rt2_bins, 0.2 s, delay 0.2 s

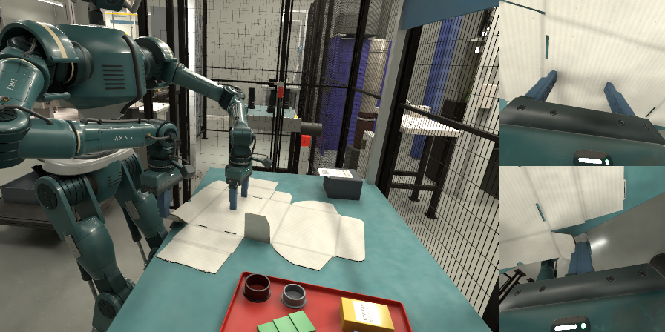R 347 -172 63, 0 -1 -100, 0 -100 1, 0. L 460 70 15, 1 0 -100, 1 -100 0, 90. Base. Camera 760 -748 442, -30 89 -34, 94 33 5

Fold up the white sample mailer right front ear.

0 128 121 104 128 128 128 254 128 128 128 128 128 128 46 128 128 128
